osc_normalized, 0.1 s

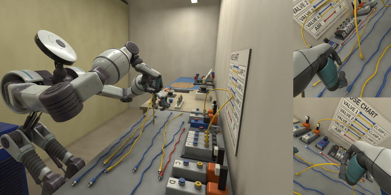R 758 26 237, 5 0 -100, 100 0 5, 0, tips 24 48 134, 28 67 136, 9 56 79. L 735 278 72, 0 0 -100, -90 44 0, 13, tips 24 -35 133, 26 -82 136, 9 -55 93. Base. Camera 1027 -892 433, -30 93 -22, 95 32 1

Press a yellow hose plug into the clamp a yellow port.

[0.000, 0.000, 0.000, 0.000, 0.000, 0.000, 1.00, 0.000, 0.000, 0.000, 0.000, 0.000, 0.000, 0.000, 0.000, 0.000, -0.004, -0.026, -0.012, 0.000, 0.000, 0.056, 0.78, 0.000, 0.000, 0.000, 0.000, 0.000, 0.000, 0.000, 0.000, 0.000, 0.000, 0.000, 0.000]
